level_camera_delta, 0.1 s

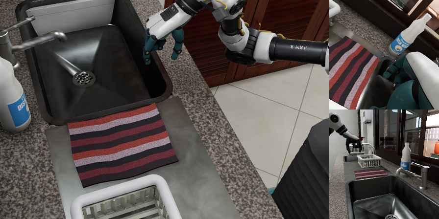R 47 725 730, -3 99 -10, -92 -7 -38, 38, tips 15 10 124, 15 83 125, 6 44 74, -10 40 66, -21 39 60. Camera 1785, 6 79 61, 100 -8 0

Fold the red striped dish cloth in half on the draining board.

R470504488497500500485t500511500i500488500m500499501r500500500l499500501
